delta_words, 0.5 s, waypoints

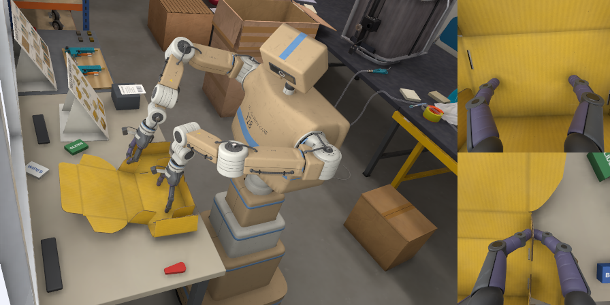R -163 1067 1174, -35 93 -13, -34 0 94, 0, tips 0 -9 145, 0 3 146. L -12 1125 1066, -20 98 -7, -34 0 94, 121, tips 0 69 146, 0 -69 146. Base. Camera 1942, 13 62 77, 98 -21 0

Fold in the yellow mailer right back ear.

R right 47 down 2 away 19 tipnear 3 tipleft 8t500527483i500460468 L right 1 down 14 tipaway 0 close 15t500493502i500516505 B500500500
